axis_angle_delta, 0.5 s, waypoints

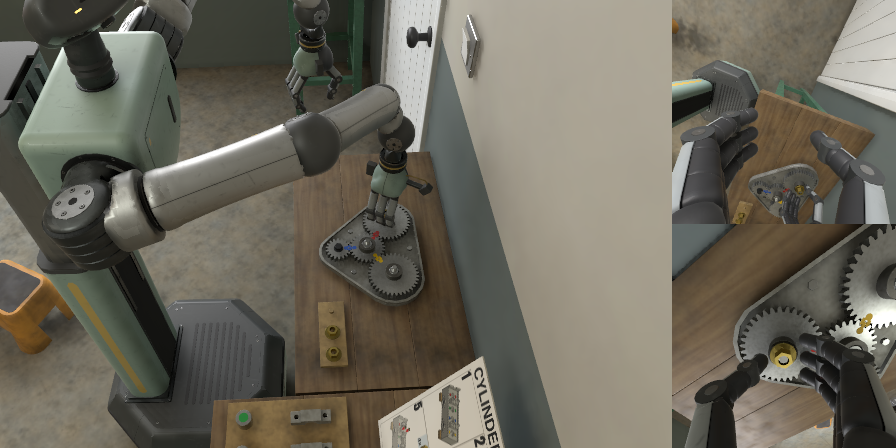R 564 81 60, -2 -5 -100, -46 -89 6, 36, tips 0 -28 145, 23 25 146, 0 26 147, -23 25 146. L 400 339 192, 0 0 -100, 95 31 0, 60, tips 0 40 145, 23 -38 147, 0 -38 147, -23 -38 147. Base. Camera 432 -778 1093, 1 62 -78, 100 -2 -1

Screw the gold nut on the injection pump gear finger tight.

right position: 0.0 0.0 0.0; rotation: -0.01 0.01 1.00 52.9; gripper: 3.6; thumb: 0.0 0.0 0.0; index: 0.0 0.0 0.0; middle: 0.0 -0.1 0.0; ring: 0.0 0.0 0.0
left position: 0.0 0.0 0.1; gripper: 5.9; thumb: 0.0 0.0 0.0; index: 0.0 0.0 0.0; middle: 0.0 0.0 0.0; ring: 0.0 0.0 0.0
base: 0.0 0.0 0.0
